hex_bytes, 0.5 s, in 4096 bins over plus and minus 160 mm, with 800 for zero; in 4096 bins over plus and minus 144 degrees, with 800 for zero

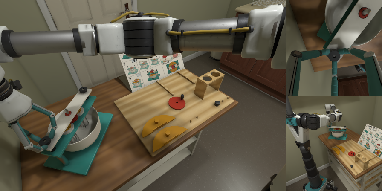R -334 422 243, 0 100 0, 99 0 -14, 24, tips 0 -18 198, 15 9 198, -17 11 198. Base. Camera 616, -3 70 72, 100 5 0

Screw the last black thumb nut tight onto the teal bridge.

7F67FC802800805B50F1C800800800800800800800800800800800800
